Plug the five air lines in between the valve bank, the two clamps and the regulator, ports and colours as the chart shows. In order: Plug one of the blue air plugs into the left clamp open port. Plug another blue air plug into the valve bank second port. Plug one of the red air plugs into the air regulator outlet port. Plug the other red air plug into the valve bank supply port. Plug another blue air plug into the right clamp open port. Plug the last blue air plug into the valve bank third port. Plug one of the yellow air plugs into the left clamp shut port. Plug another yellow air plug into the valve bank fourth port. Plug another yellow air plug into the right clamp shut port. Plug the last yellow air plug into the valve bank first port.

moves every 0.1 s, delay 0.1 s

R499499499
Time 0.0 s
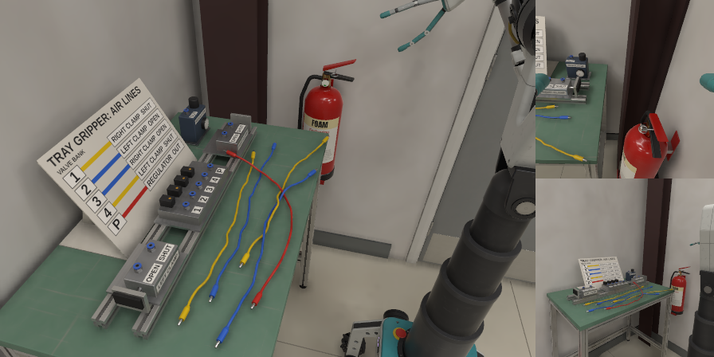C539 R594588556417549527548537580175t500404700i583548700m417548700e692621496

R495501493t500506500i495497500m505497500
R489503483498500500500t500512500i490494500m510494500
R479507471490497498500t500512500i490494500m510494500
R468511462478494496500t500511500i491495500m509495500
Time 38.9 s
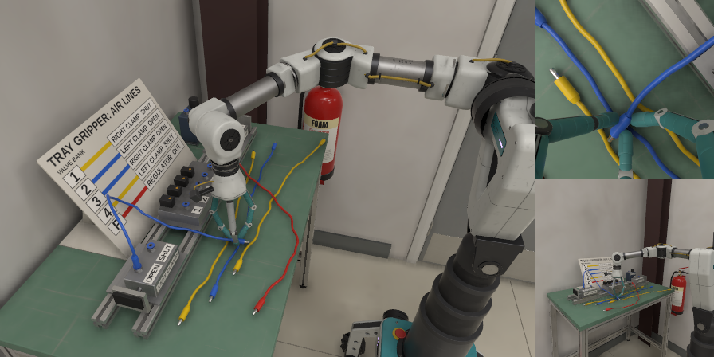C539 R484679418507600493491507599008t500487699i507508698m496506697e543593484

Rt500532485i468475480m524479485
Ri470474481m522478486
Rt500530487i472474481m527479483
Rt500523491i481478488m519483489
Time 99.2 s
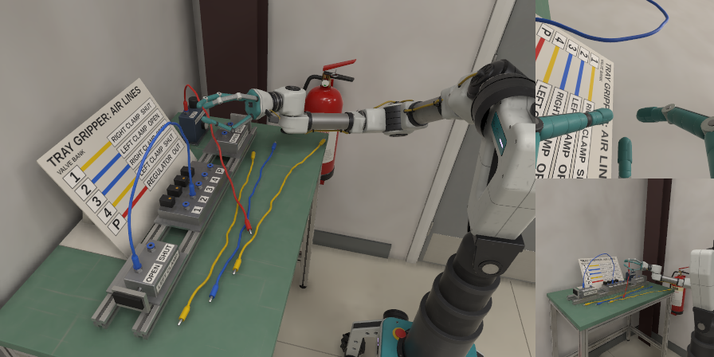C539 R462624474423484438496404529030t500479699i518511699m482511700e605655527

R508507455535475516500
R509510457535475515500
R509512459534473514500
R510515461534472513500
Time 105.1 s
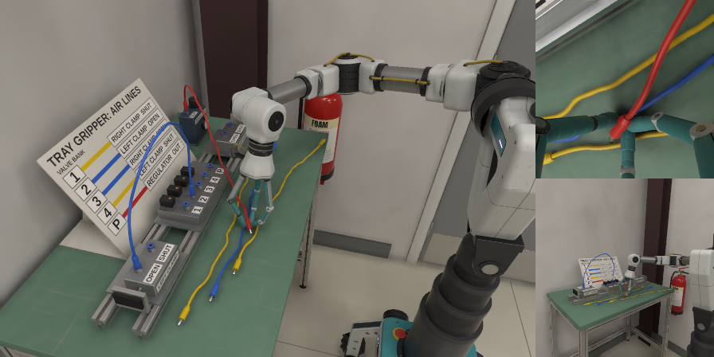C539 R492679433487597480593519532005t500487698i504505696m497506697e559613514

R501480499
R501484499i481486490
hold
hold
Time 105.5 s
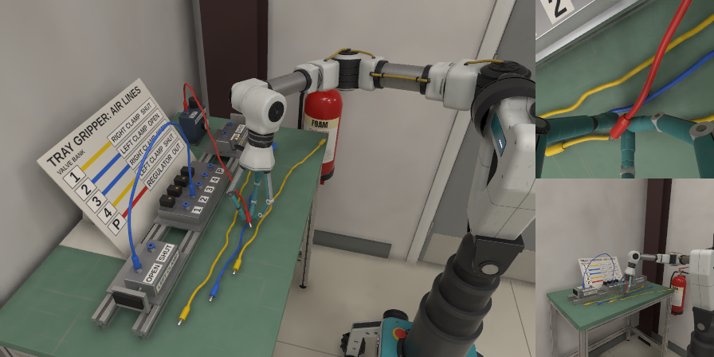C539 R492673433487597480593519532006t500487698i504505697m496506697e559610514

hold
hold
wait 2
R501494499505497506500
R501489501511493513500
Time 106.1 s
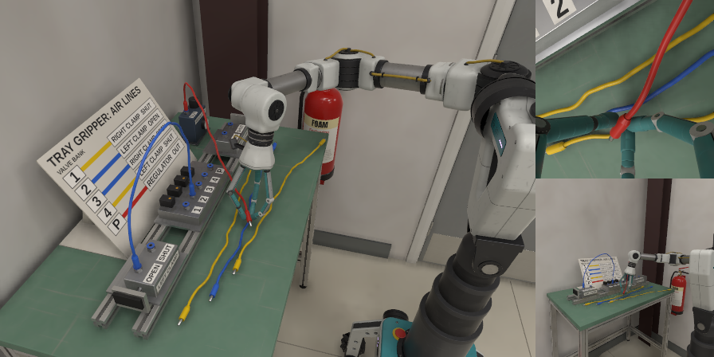C539 R492673433487597480593519532006t500487698i504505697m496506697e559609514

R500488503518489521500
R499492505522485527500
R497495508523482530500
R494495511523480531500
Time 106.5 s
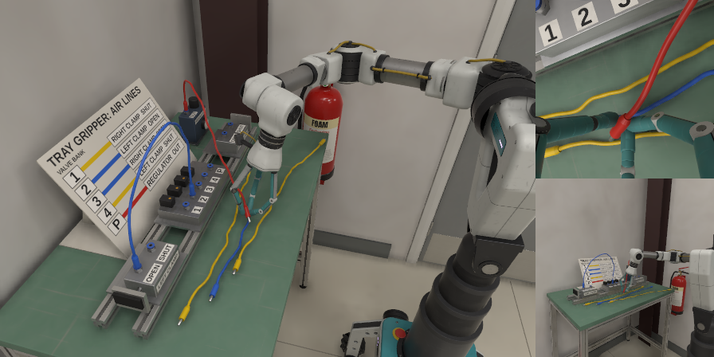C539 R490670435466594496581532549006t500487698i504505697m496506697e559602516

R491490518520477531500
R487485525518475530500
R482479535517472528500t500524491i479485489m521484488
R479475543516470527500
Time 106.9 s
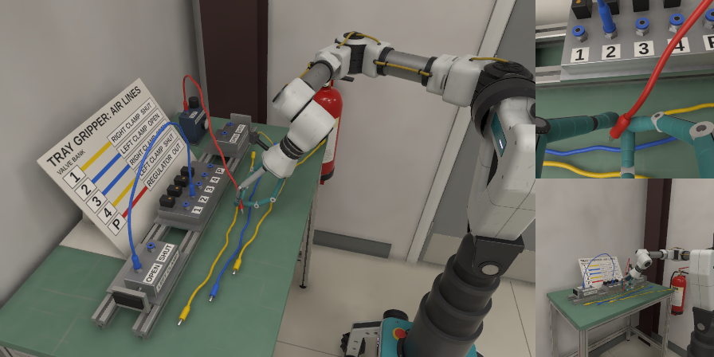C539 R485667441439579503556541572006t500487698i504505697m496506697e563599521

R477474549517469524500
R477474553518469522500t500527489i476483486m524482486e561488544
R476477552519470519500t500524491i479485489m521484488e556484537
R476482549520471517500t500527489i476483486m524482486e547484527
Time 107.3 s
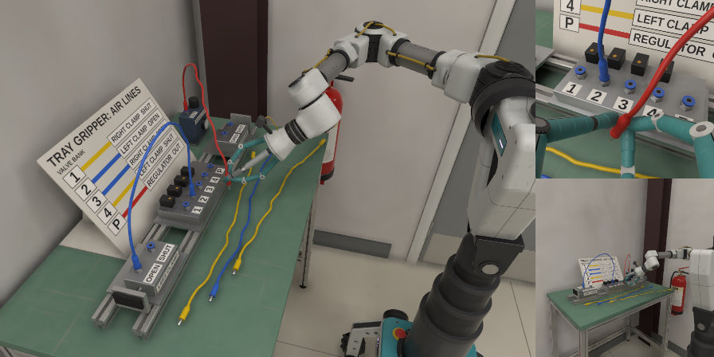C539 R476658455420559491517536592006t500487698i504505697m496506697e580596536

R477487543519472515500t500530488i472481484m528480483e535481518
R477491538518474514500t500528488i474482485m526481484e523477510
R477496529515478511500t500525490i478484488m522483487
R478500520511483509500t500522492i481486490m519485490
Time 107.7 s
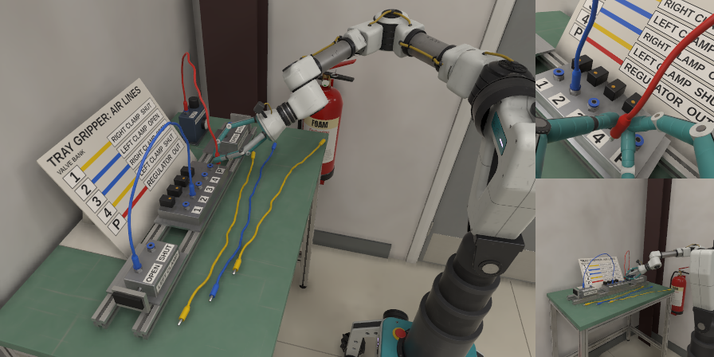C539 R468653470416548476481515597005t500487698i504505697m496506697e593590543

R484501510507490506500
hold
R498499500
hold
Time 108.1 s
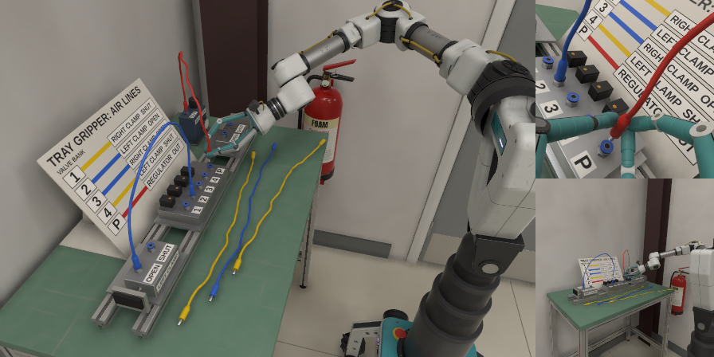C539 R462653475416544468466503594006t500487699i504506697m496506697e592584542

hold
hold
hold
hold
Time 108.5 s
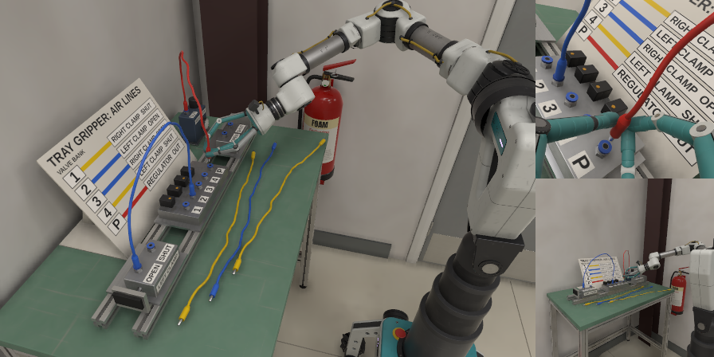C539 R462653475416544468466503594006t500487699i504506697m496506697e592584542

hold
R502501498500500498500
R503503498500500497500
R502504498
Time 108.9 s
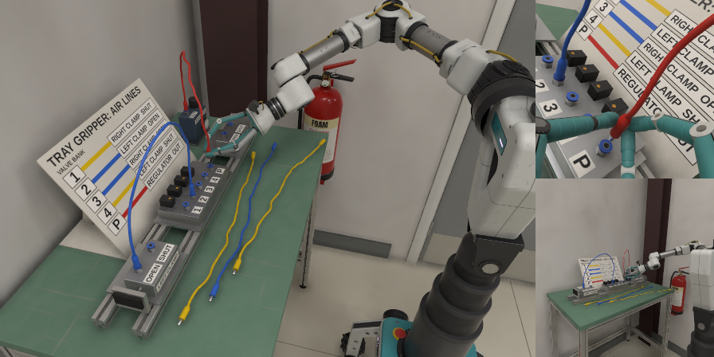C539 R462653475416545468466503594006t500487699i504506697m496506697e591583541

R502506498
R501506499
R501507499
R501507499
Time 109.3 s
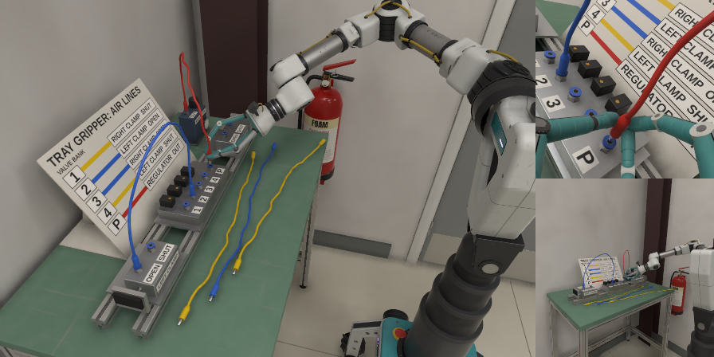C539 R462655475417546468466504594006t500487699i504506697m496506697e591583541

R502509497
R502508496498500505500
R503507496496500511500
R503506499494500516500t500525490i477484487m522482487
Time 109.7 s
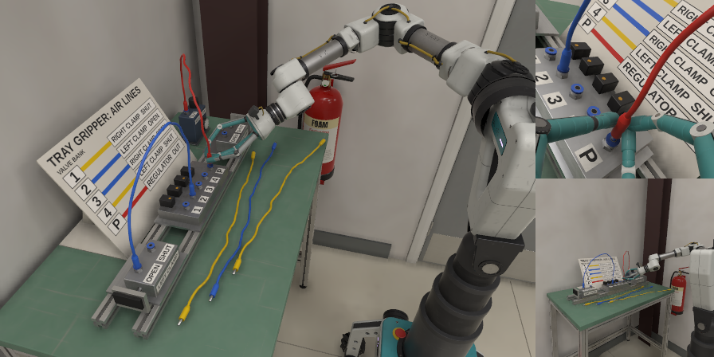C539 R462657474416544468466504594006t500487698i505506697m497507697e591587542

R503505502494501518500t500529488i469481483m525478484
R502504503496501514500t500530487i467480481m525477483
hold
Ri467481481
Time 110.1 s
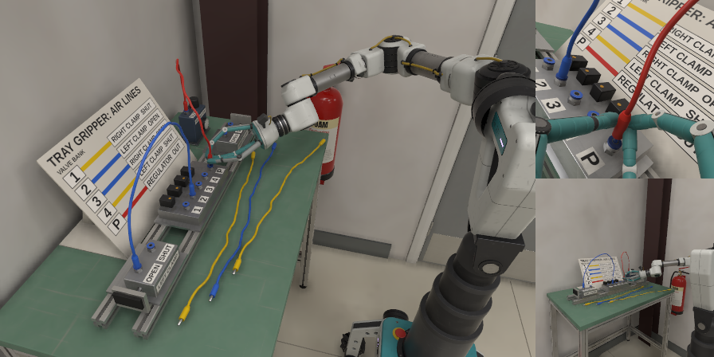C539 R463658474410527466465504594005t500487698i506505697m499507696e599610545

hold
hold
hold
hold
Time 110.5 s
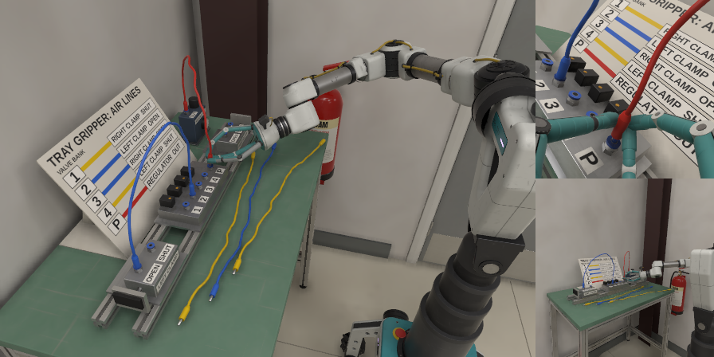C539 R463658474409525466466504594005t500487698i506505697m499506696e601614545

hold
hold
Rt500531487i467482481m524477485
hold
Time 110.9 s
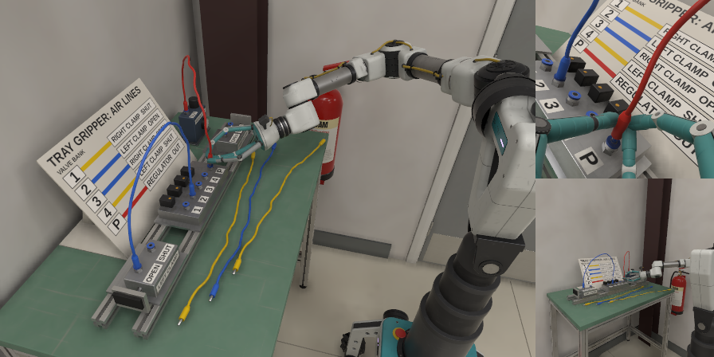C539 R463658474409525466466504594005t500487698i506505697m498506696e601614545

hold
hold
R499501502
R498501503
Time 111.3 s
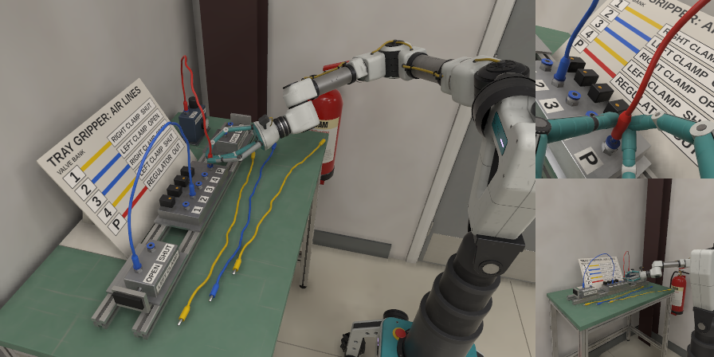C539 R463658474409525466466504594005t500488698i505505697m498507696e601614545

R497503503
R498506502e501507499
hold
Rt501531486i470480482m528479482
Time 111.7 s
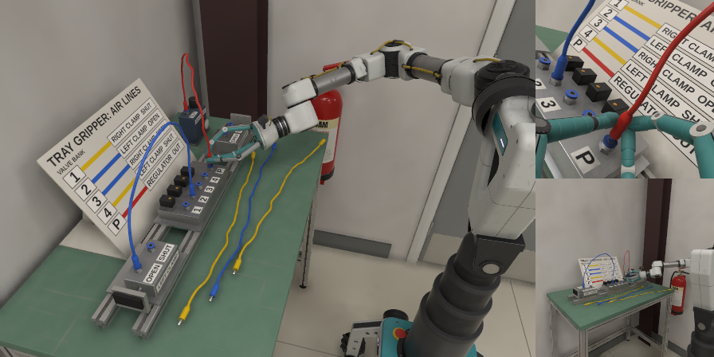C539 R462658475409525466465504594005t500487698i504505697m497506697e601614545

Rt501531486
Rt501531486
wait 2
R500506500
R500509500
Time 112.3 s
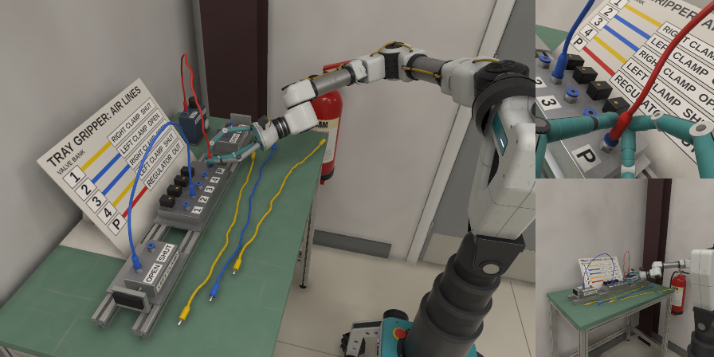C539 R462659475409525466465504594005t500487698i505505697m498506696e601615545

hold
R500509501
hold
hold
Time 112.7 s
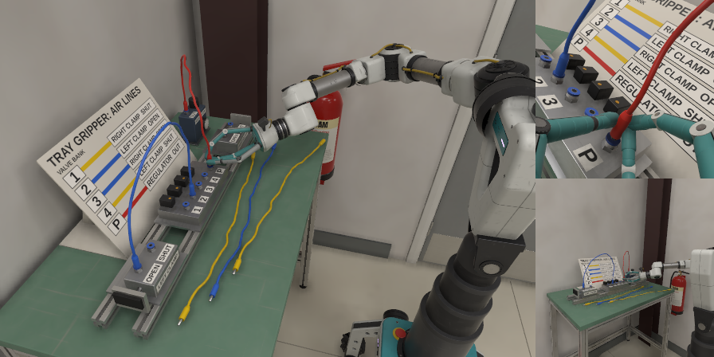C539 R462659475409524465465504594005t500487698i506505697m499506696e601616545

hold
hold
R500509502
R501512503t501531487i468482482e504509499
hold
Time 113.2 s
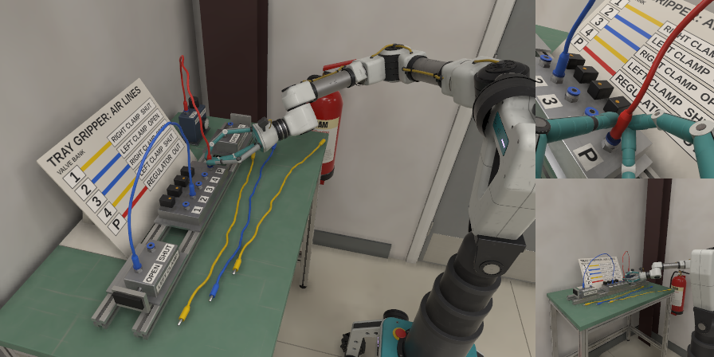C539 R462660475409524465465504594005t500487698i506504697m499506696e601617544

R501512503
R500509502t501531486i469481482
Rt501531486
Rt501531487
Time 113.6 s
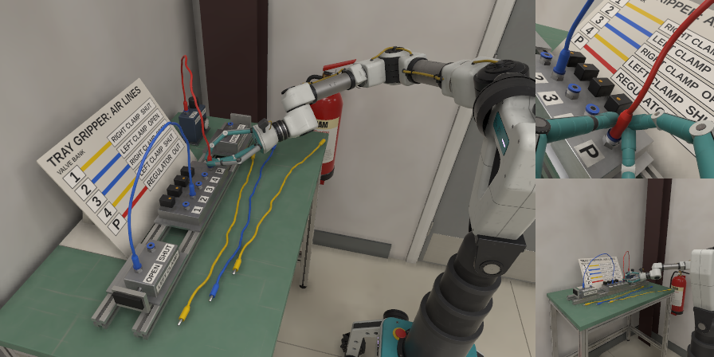C539 R462661475409524465465504594005t500487698i506504697m499506696e602619544

Rt501531487m526480484
Rt501532487
R501506502t501531486
R502502502t501531487
R503499501t501531487
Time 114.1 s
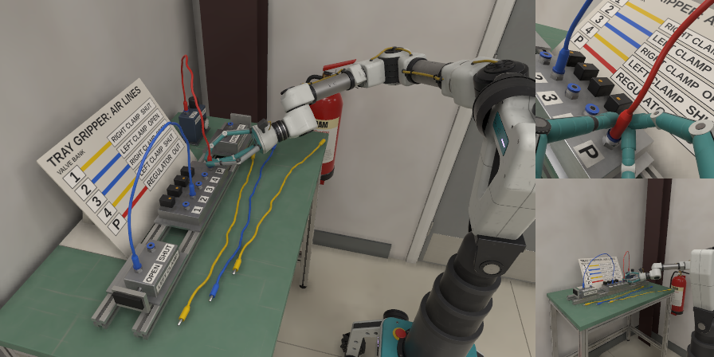C539 R461661475409524466465504594004t500487698i506503697m500505695e601618544

R503496501t501531487e503499502
Rt501531487e504501502
R503498502t501531487
R503500501t501531486
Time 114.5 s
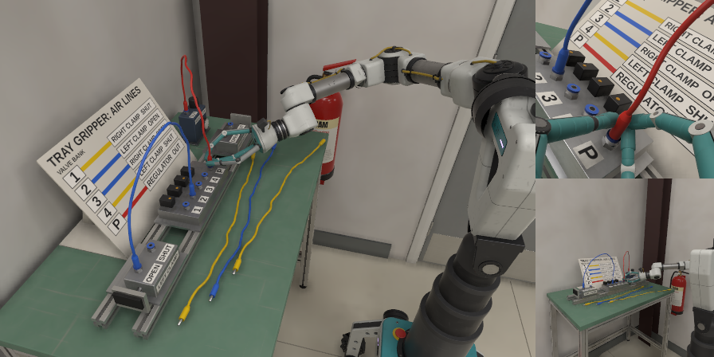C539 R462661475409525466466504594003t500487698i505503697m499505696e602619544

Rt501531486
R502500501t501531486
hold
hold
Rt501524491i477487488m520485489
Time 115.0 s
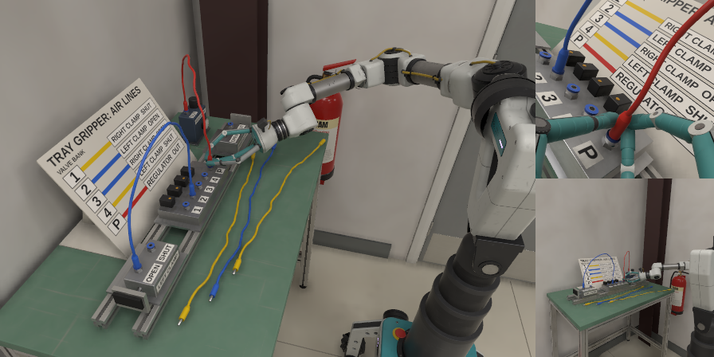C539 R462661475409525466466504594003t500487698i505503697m499505696e602619544

Rt500508498i492495497m507495497
Rt500499500i501500500m499500500
Ri501501500m499501500
Rt500500499i501501499m499501499
Rt500500499i501501499m499501499
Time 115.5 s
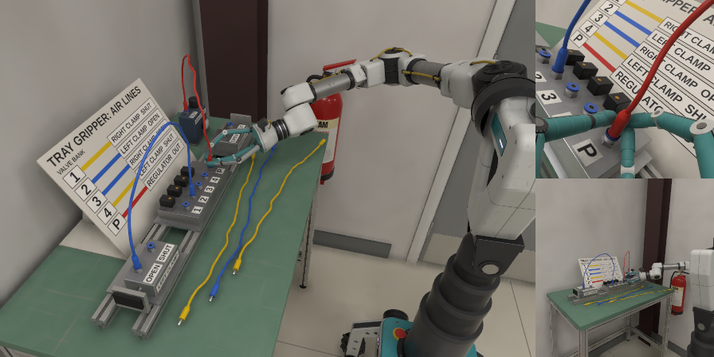C539 R462661476409525466466503594010t500483699i508504697m496506696e602619544

Rt500496499i506504500m493503500
Rt500494500i508505502m489504503
Rt500494500i508505502m489503503
Rt500498501i505503502m492502503
R503498499t500501501i503502501m494501502
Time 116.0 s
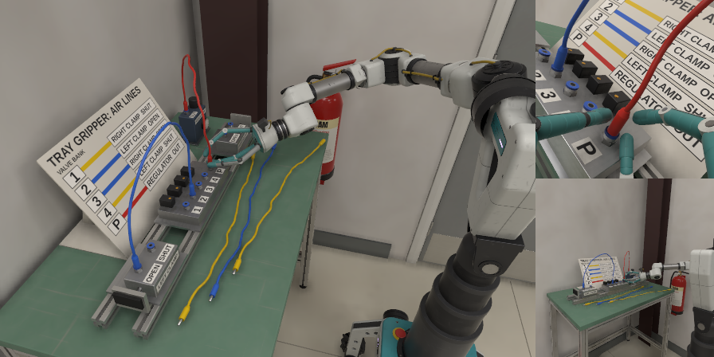C539 R462661476409525466466503594025t500477699i515509698m487510698e602619544

R512496502m494501502e513502504
R522494506501500499500m493501501e523498508
R529491509506500496500e522481511
R529489509513499493500m497500500e515461512
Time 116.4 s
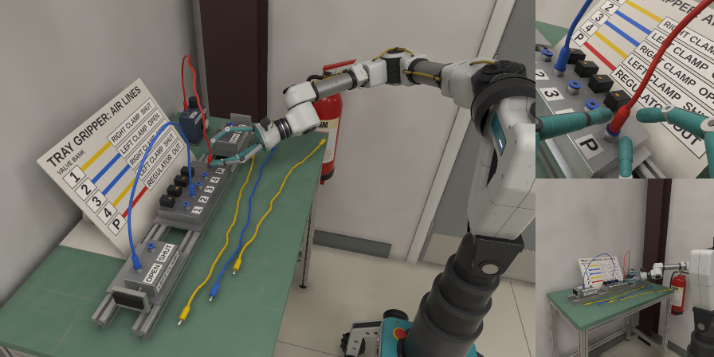C539 R465660477409526466466503594030t500478700i518511699m482511700e605620545

R525489509522498487500m501500500e505451510
R523491509528497482500
R522491509533496477500m502500500
R522491510535495474500
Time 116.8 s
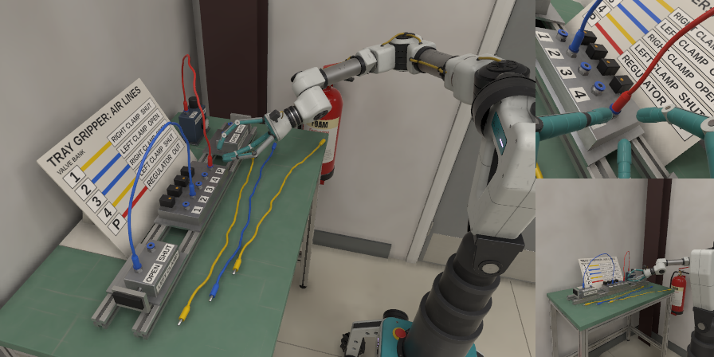C539 R473658481414542472465489593032t500478700i518511699m480511700e608607549

R522491513535493472500
R522491518533491470500
R523490523531488468500
R523489528529485467500
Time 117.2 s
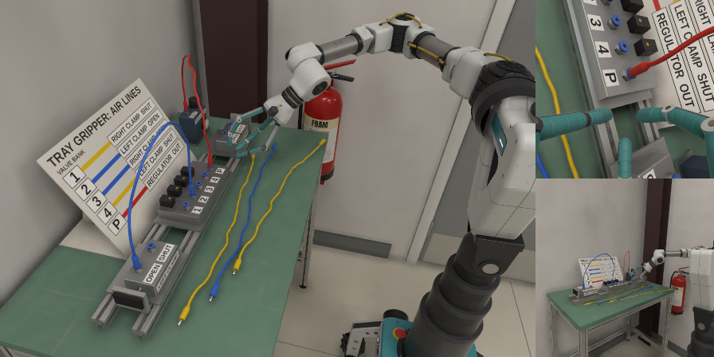C539 R482658488435576492449465579031t500478700i518511699m481511700e599590546

R524488533526482466500
R525488537523480466500
R527488542521478466500
R527489547519477466500
